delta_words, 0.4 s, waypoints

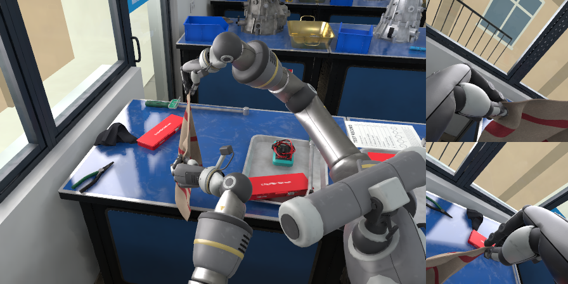R -68 452 912, -12 98 16, -77 -19 61, 0, tips 14 31 105, 21 42 105, 5 41 105, -9 36 47, -18 35 42. L -83 556 723, -21 24 95, 98 1 22, 0, tips 11 -32 106, 18 -43 106, 3 -41 106, -10 -38 103, -23 -40 92. Camera 845, 0 57 82, 100 0 0

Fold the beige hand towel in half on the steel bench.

R right 56 up 13 away 68 tipnear 1 ccw 11 tipleft 1t500515494i497492497m499494497r500500500l500500500 L right 43 up 55 away 46 tipnear 3 cw 10 tipright 1t503480493i499510496m500505498r500500500l500500500
